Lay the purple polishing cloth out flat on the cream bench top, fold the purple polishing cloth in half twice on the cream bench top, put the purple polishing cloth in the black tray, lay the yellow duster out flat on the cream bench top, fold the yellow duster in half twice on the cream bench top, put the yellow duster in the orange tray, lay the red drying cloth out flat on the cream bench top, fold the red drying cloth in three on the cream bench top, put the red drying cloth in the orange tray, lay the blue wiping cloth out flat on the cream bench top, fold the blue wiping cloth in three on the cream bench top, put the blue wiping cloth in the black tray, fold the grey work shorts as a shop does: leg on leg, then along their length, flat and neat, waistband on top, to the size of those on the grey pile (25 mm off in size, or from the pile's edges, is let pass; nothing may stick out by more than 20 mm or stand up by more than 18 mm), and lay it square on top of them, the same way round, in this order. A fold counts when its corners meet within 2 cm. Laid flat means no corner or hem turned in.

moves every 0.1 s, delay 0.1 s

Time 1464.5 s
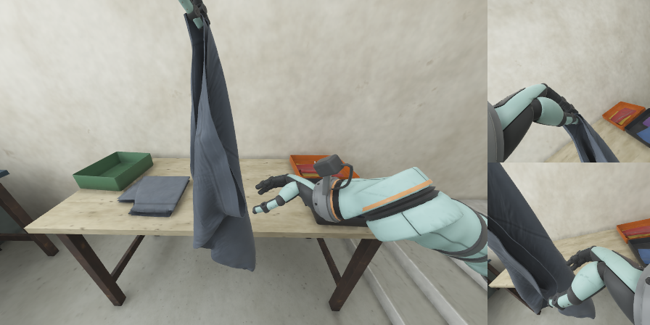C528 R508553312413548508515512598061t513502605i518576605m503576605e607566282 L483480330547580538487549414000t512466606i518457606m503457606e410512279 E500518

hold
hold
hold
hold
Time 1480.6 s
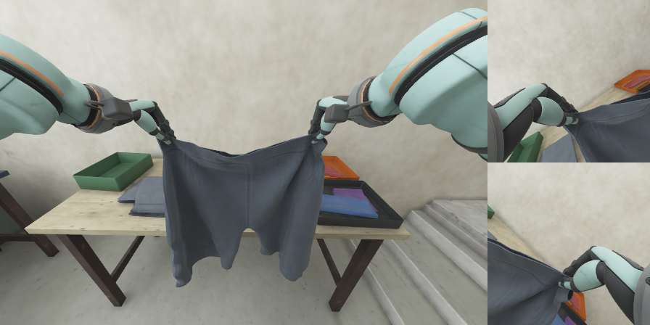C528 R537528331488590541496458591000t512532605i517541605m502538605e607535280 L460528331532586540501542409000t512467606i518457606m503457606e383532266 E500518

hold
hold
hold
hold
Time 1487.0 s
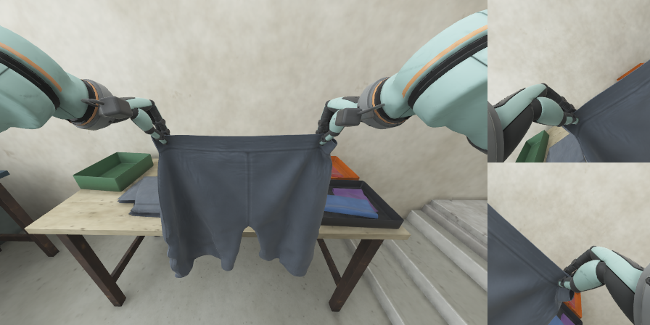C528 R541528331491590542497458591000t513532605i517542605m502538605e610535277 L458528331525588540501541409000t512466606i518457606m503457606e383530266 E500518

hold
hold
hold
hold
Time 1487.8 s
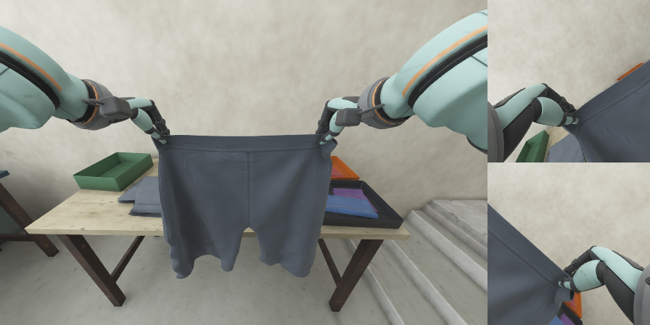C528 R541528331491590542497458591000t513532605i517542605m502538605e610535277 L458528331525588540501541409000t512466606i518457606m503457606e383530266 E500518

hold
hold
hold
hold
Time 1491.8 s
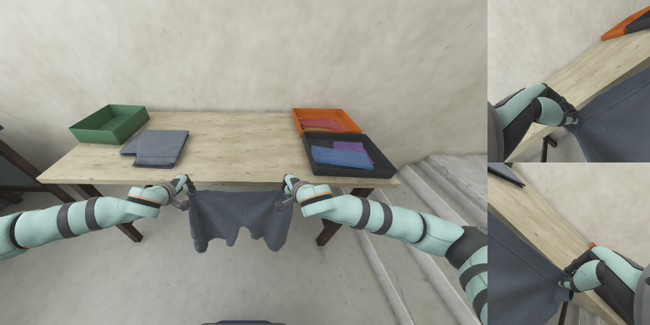C545 R536615339494596526500474597000t513532605i517542605m502538605e608580276 L454615339523594526504526404000t512467606i518457606m503457606e380568268 E500535

hold
hold
hold
hold
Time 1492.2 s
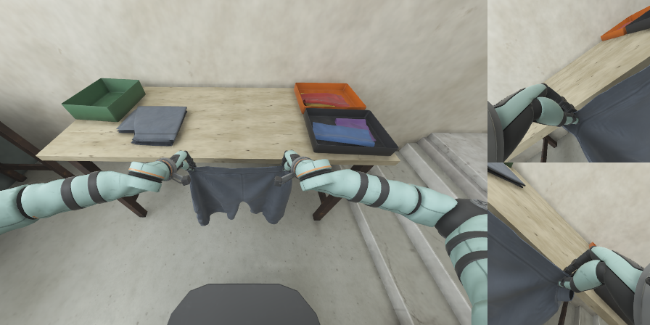C550 R536613340494596526500474597000t513532605i517542605m502538605e608578278 L454613340523594526504526404000t512467606i518457606m503457606e380567269 E500540

hold
hold
B504500500
B515500500
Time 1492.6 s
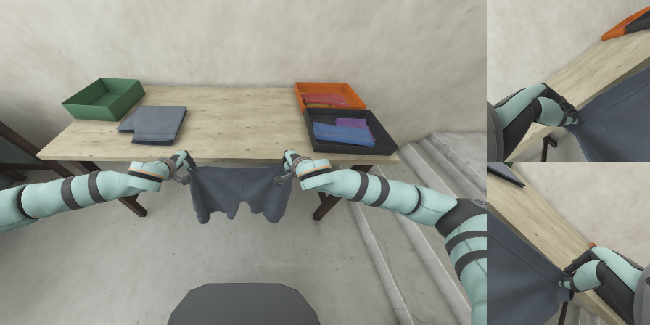C550 R536613340494596526500474597000t513532605i517542605m502538605e608578278 L454613340523594526504526404000t512467606i518457606m503457606e380567269 E500540

B528500500
B540500500
B548500500
B552500500
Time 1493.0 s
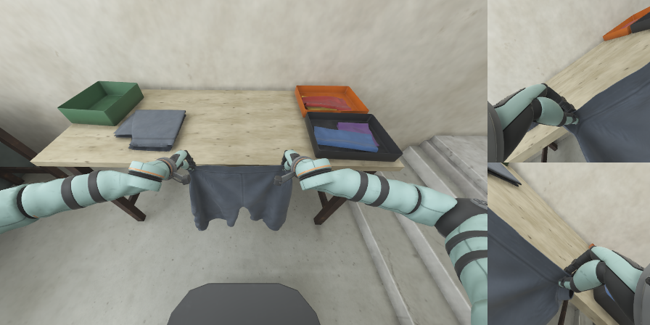C550 R536613340494596526500474597000t513532605i517542605m502538605e608578279 L454613340523593527504527404000t512467606i518457606m503457606e380567270 E500540

B551500500
B546500500
B538500500
B525500499
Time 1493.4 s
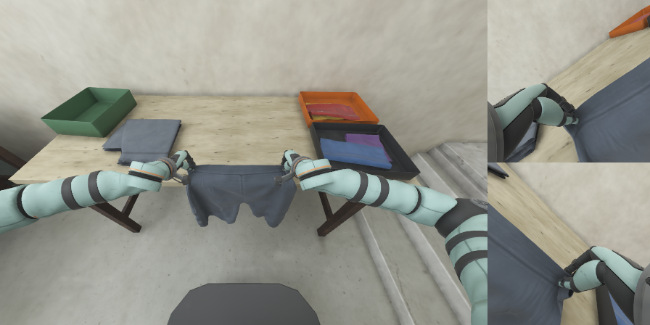C550 R536614339494597525500475597000t513532605i517542605m502538605e608578277 L454613339523594526504526404000t512467606i518457606m503457606e380567268 E500540

B511500499
hold
hold
hold
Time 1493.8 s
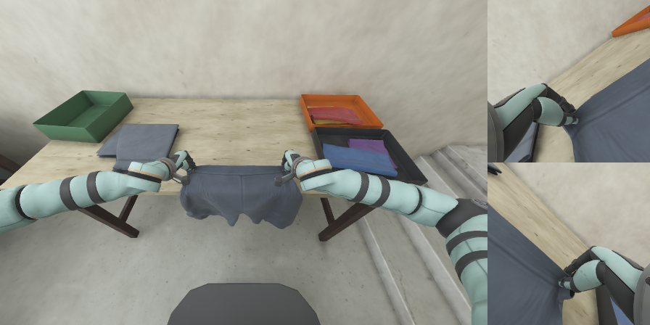C550 R536613339494596525500474597000t513532605i517542605m502538605e609578277 L454613339523594526504526404000t512467606i518457606m503457606e380566268 E500540

hold
hold
hold
hold
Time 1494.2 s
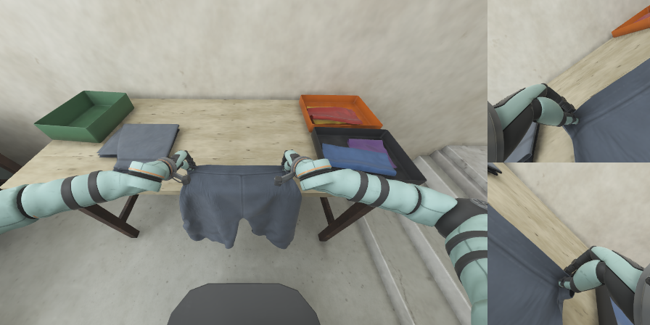C550 R536613340494597525500475597000t513532605i517542605m502538605e608578277 L454613340523594526504526404000t512467606i518457606m503457606e380567269 E500540

R500500499 L500500499
hold
hold
hold
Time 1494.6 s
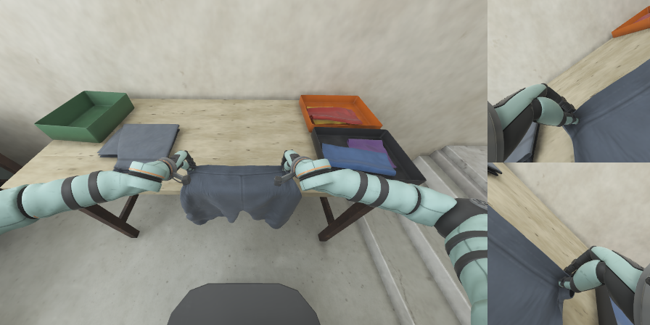C550 R536613340494596525500474597000t513532605i517542605m502538605e608578278 L454613340523594526504526404000t512467606i518457606m503457606e380567269 E500540

L500500499
hold
hold
hold
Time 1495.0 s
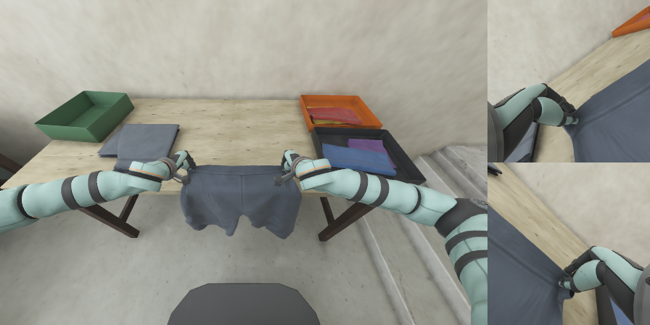C550 R536613340494596525500474597000t513532605i517542605m502538605e608578278 L454613340523594526504526404000t512467606i518457606m503457606e380567269 E500540

hold
hold
hold
hold
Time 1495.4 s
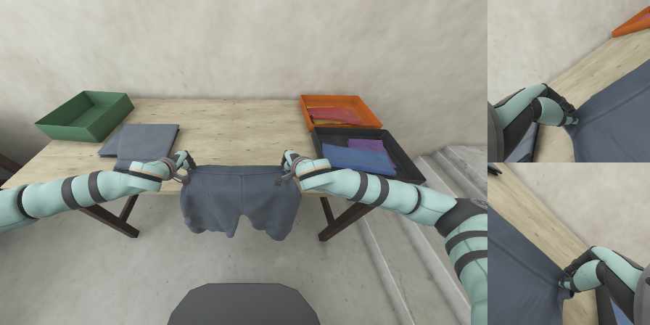C550 R536613340494597525500475597000t513532605i517542605m502538605e608578278 L454613340523594526504526404000t512467606i518457606m503457606e380567269 E500540

hold
hold
hold
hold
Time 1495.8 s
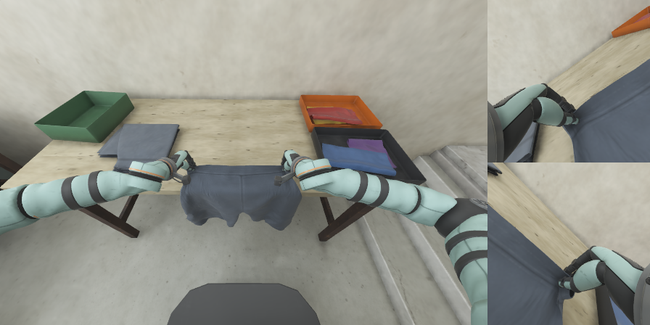C550 R536613340494597525500475597000t513532605i517542605m502538605e608578278 L454613340523594526504526404000t512467606i518457606m503457606e380567269 E500540

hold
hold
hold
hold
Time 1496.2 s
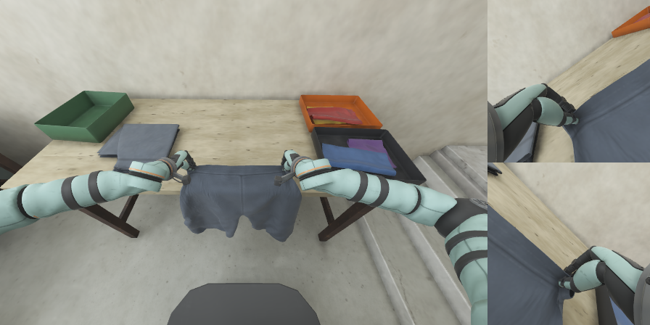C550 R536613340494596525500475597000t513532605i517542605m502538605e608578278 L454613340523594526504526404000t512467606i518457606m503457606e380567269 E500540

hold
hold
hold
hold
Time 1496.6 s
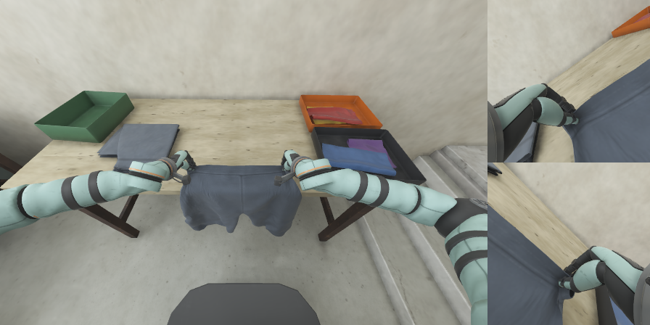C550 R536613340494597525500475597000t513532605i517542605m502538605e608578278 L454613340523594526504526404000t512467606i518457606m503457606e380567269 E500540

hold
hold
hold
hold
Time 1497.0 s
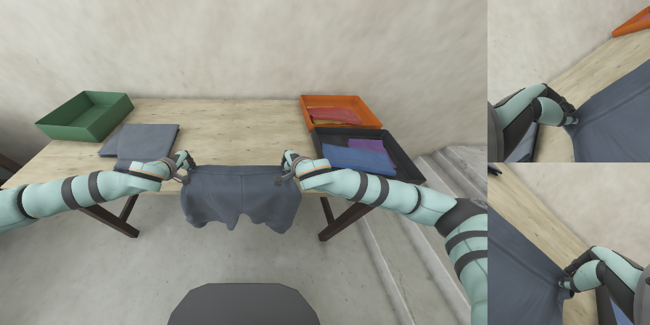C550 R536613340494597525500475597000t513532605i517542605m502538605e608578278 L454613340523594526504526404000t512467606i518457606m503457606e380567269 E500540

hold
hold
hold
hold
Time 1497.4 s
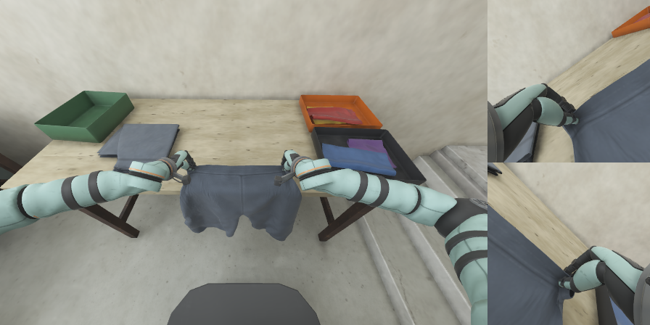C550 R536613340494597525500475597000t513532605i517542605m502538605e608578278 L454613340523594526504526404000t512467606i518457606m503457606e380567269 E500540

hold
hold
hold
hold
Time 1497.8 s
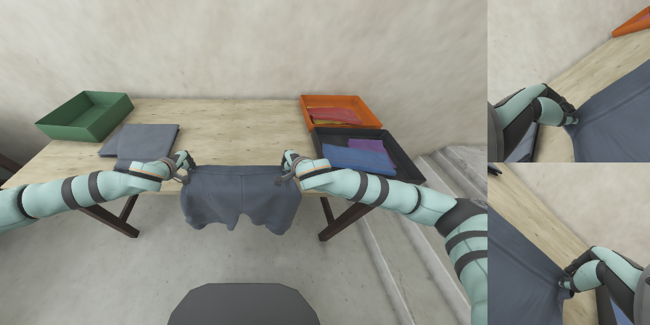C550 R536613340494597525500475597000t513532605i517542605m502538605e608578278 L454613340523594526504526404000t512467606i518457606m503457606e380567269 E500540

R500502502 L500502502
R500503505 L500503506499500500500
R500504509499500500500 L500504510
R500504512 L500505513499500500500
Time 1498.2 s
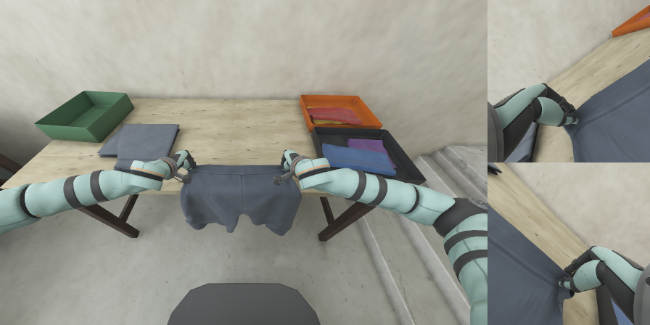C550 R536614341494597525500475597000t513532605i517542605m502538605e608579278 L454614341523594526504526403000t512467606i518457606m503457606e381567270 E500540

R500505513499500500500 L500506514499500500500
R500506514499500500500 L500506513499500500500
R500506514498500501500 L500505513499500500500
R500505513 L500505514499501500500
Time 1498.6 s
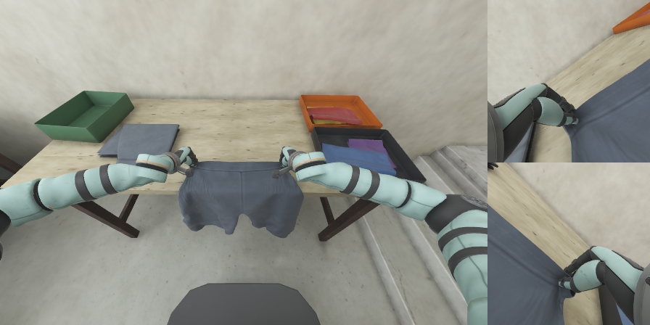C550 R536616347494597523500477597000t513532605i517542605m502538605e605579280 L454616347524594524503523403000t512467606i518457606m503457606e383568273 E500540

R500505513499500500500 L499506513498501500500
R500506513 L500506513
R500504513499500500500 L500504514499499500500
R500502514 L500501514
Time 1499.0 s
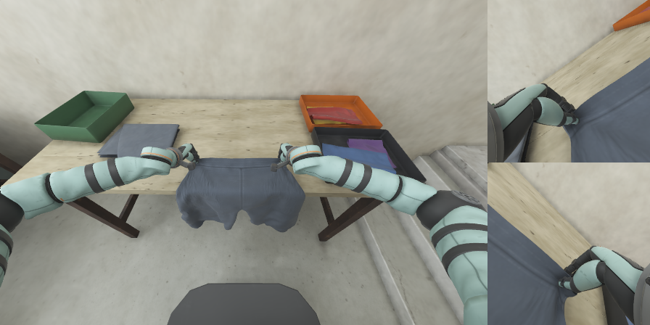C550 R535619353493598521500479598000t513532605i517542605m502538605e603579283 L454618353524595521502521402000t512467606i518457606m503457606e386569276 E500540

R500501514499501500500 L501500514
R501501514 L501501514499500500500
R501501515e493494508 L500500514
R501501515499501500500 L500499514499499500500
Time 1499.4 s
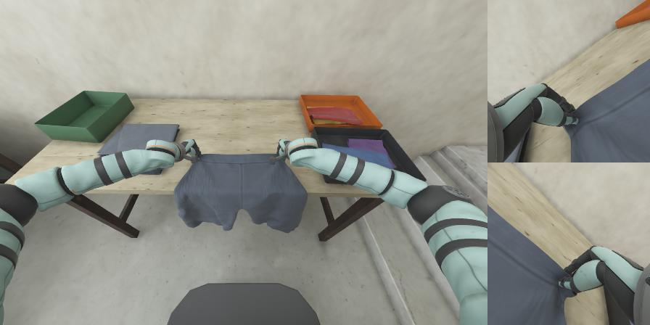C550 R535619359494598519501481598000t513532605i517542605m502538605e599578285 L454619360524595519503519402000t512467606i518457606m503457606e389569280 E500540

R500502514 L499501513e508495509
R500501514 L500501514
R501501514499500500500 L500500515499499500500
R501500514 L500500515
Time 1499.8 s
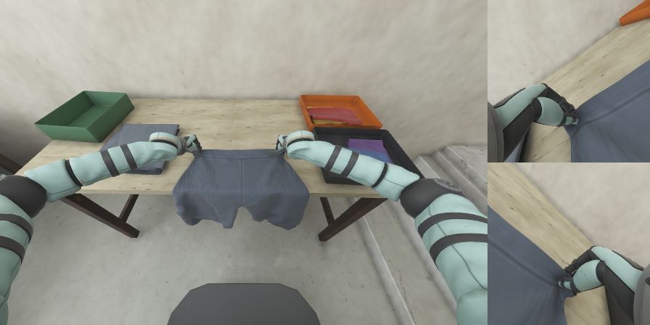C550 R535620366494598517502483598000t513532605i517542605m502538605e596576288 L454619366524595518504518402000t512467606i518457606m503457606e393567283 E500540

R500501514499501501500 L500501514
R500501515 L500501514499500500500
R500500515500501500500 L500501514499499500500
R501500513 L500500514
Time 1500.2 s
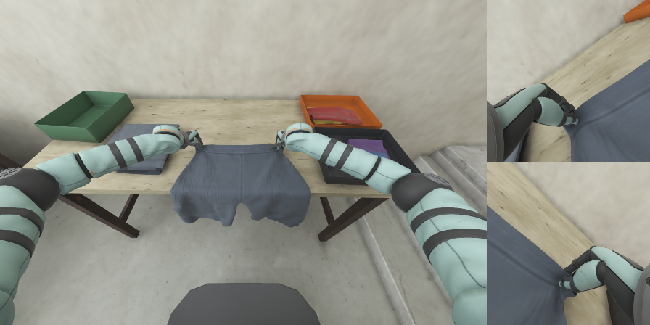C550 R535620373493599515503485599000t513532605i517542605m502538605e592575291 L454619373524596516504515401000t512467606i518457606m503457606e397567287 E500540

R500500511499500500500 L500501511500499501500
R500500507 L500501507
R501500504 L499500503500500500500
R500500501
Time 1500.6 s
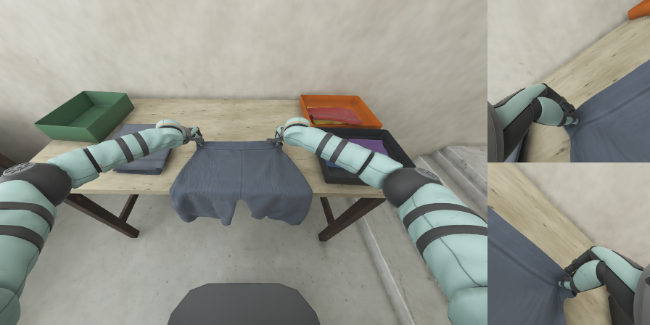C550 R535620378494599514503487599000t513532605i517542605m502538605e588574293 L454620378523596516506515401000t512467606i518457606m503457606e401566289 E500540

hold
hold
hold
hold
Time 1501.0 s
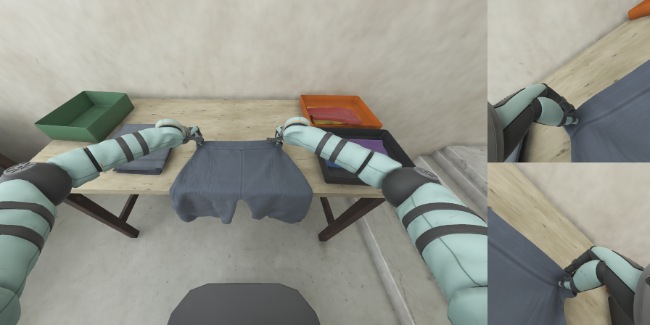C550 R535620378494599514503486599000t513532605i517542605m502538605e587574294 L454619378523596516505515401000t512467606i518457606m503457606e401566290 E500540

hold
hold
hold
hold
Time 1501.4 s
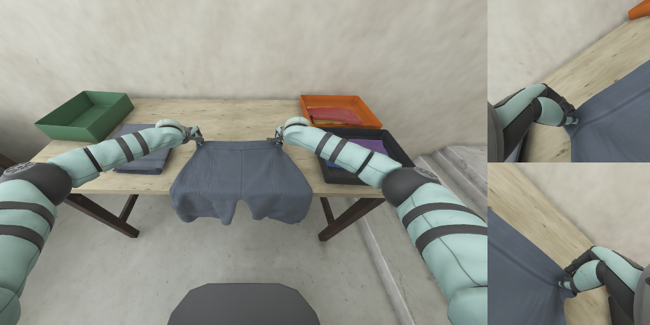C550 R535620378494599514503486599000t513532605i517542605m502538605e587574294 L454619378523596516505515401000t512467606i518457606m503457606e401566290 E500540

hold
hold
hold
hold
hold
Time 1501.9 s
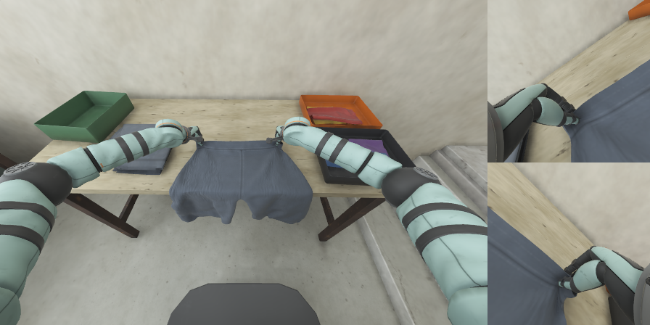C550 R535620378494599514503486599000t513532605i517542605m502538605e587574294 L454619378523596516505515401000t512467606i518457606m503457606e401566290 E500540

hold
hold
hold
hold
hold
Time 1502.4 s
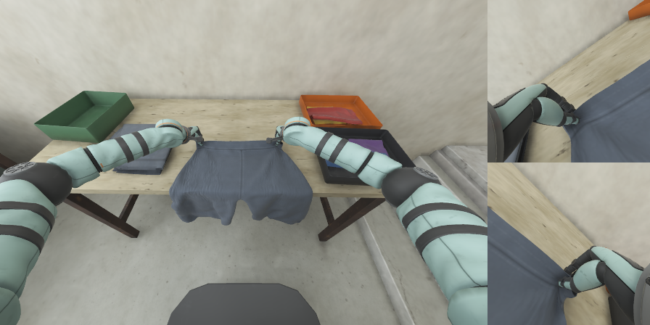C550 R535620378494599514503486599000t513532605i517542605m502538605e587574294 L454619378523596516505515401000t512467606i518457606m503457606e401566290 E500540

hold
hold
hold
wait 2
B502500500
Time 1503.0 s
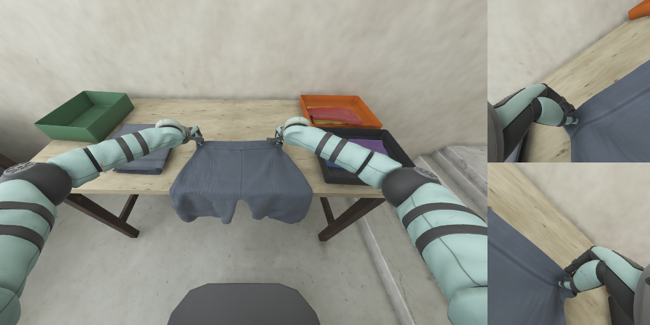C550 R535620378494599514503486599000t513532605i517542605m502538605e587574294 L454619378523596516505515401000t512467606i518457606m503457606e401566290 E500540

B511500500
B524500500
L500504504 B536500499
B543500499
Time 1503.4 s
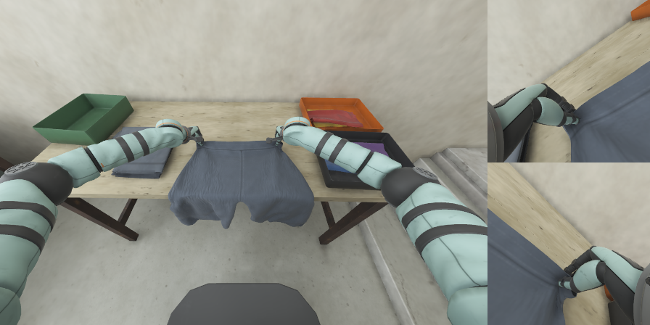C550 R535619379494599514503486599000t513532605i517542605m502538605e587574293 L454619379523596516505515401000t512467606i518457606m503457606e401567290 E500540

B544500500
B540500500
B530500500
B516500500
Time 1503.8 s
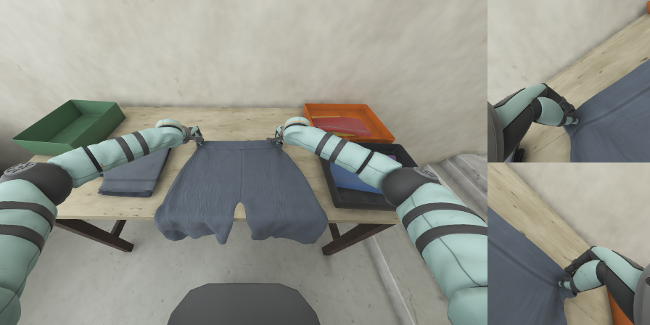C550 R535620378494599514503487599000t513532605i517542605m502538605e587574291 L454620378523596515505514401000t512467606i518457606m503457606e401566287 E500540

hold
hold
hold
hold
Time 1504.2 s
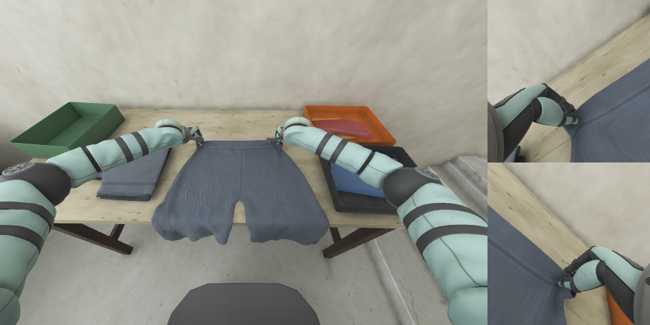C550 R535619379494599514503486599000t513532605i517542605m502538605e588574294 L454619379523596516505515401000t512467606i518457606m503457606e401566290 E500540

hold
hold
hold
hold
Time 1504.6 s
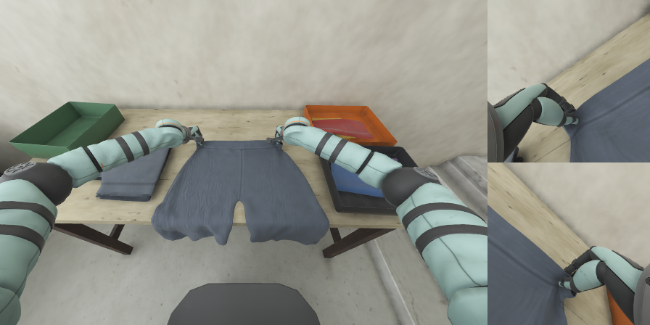C550 R535620378494599514503486599000t513532605i517542605m502538605e587574293 L454620378523596516505515401000t512467606i518457606m503457606e401566289 E500540

hold
hold
hold
hold
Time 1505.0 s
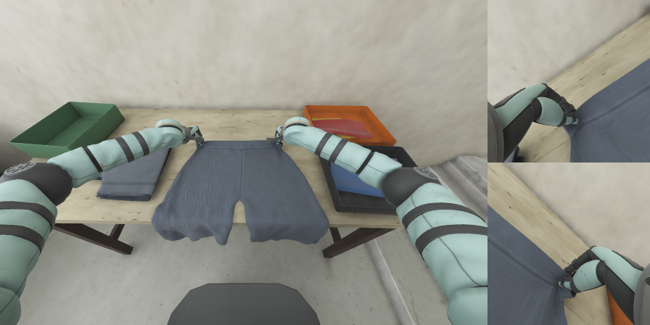C550 R535620378494599514503486599000t513532605i517542605m502538605e587574293 L454620378523596516505515401000t512467606i518457606m503457606e401566290 E500540

hold
hold
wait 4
B506500500
B517500500
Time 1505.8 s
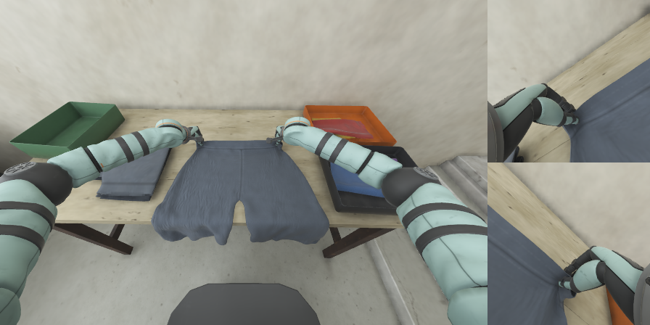C550 R535620378494599514503486599000t513532605i517542605m502538605e588574294 L454619379523596516505515401000t512467606i518457606m503457606e401566290 E500540

B527500500
B530500500
B523500500
hold
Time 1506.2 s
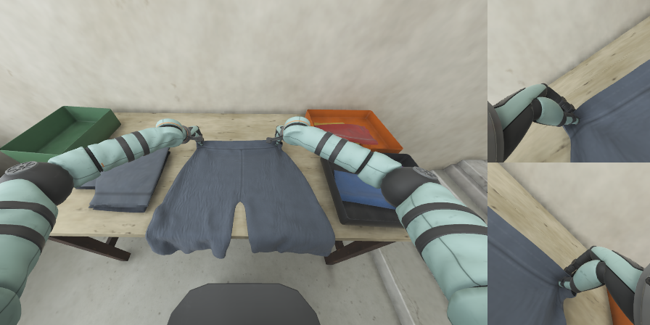C550 R535621378494599513503487599000t513532605i517542605m502538605e587574291 L454620378523596515505514401000t512467606i518457606m503457606e401566287 E500540

hold
hold
hold
hold
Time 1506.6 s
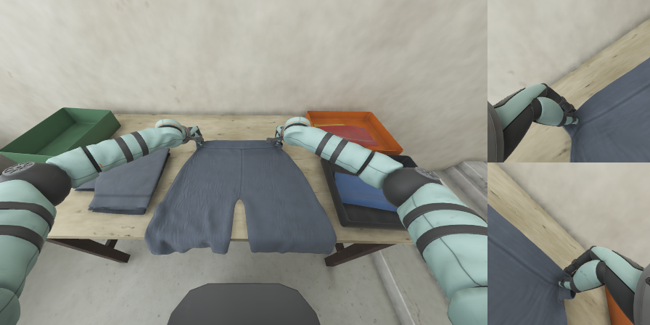C550 R535619379494599515503486599000t513532605i517542605m502538605e588574295 L454619379523596516505515401000t512467606i518457606m503457606e401566291 E500540

hold
hold
hold
hold
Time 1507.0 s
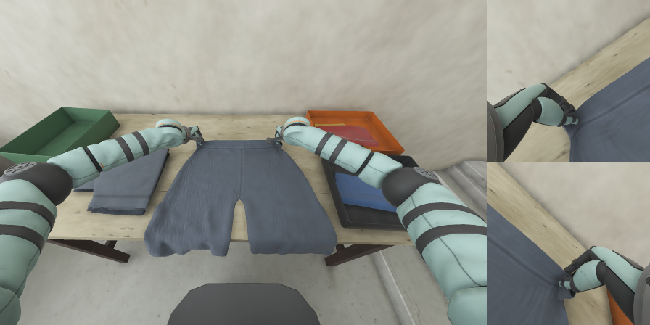C550 R535620378494599514503486599000t513532605i517542605m502538605e588574293 L454619378523596516505515401000t512467606i518457606m503457606e401566289 E500540

hold
hold
R500500501 L500500501
R500500503 L500500503
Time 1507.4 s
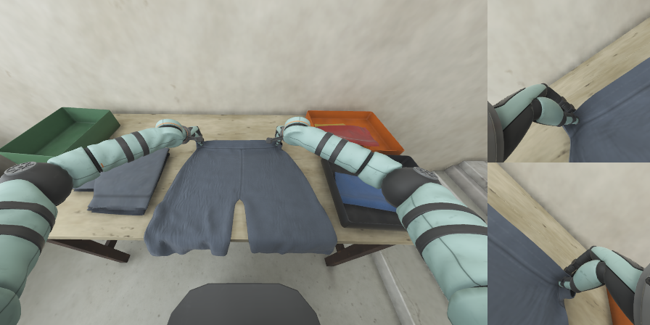C550 R535620378494599514503486599000t513532605i517542605m502538605e587574293 L454620379523596516505515401000t512467606i518457606m503457606e401566289 E500540

R500501506499500500500 L500500505499500500500
R500501508 L500500507498500500500
R501501509499501500500 L500500509
R501501508499501500500 L500500509499499500500
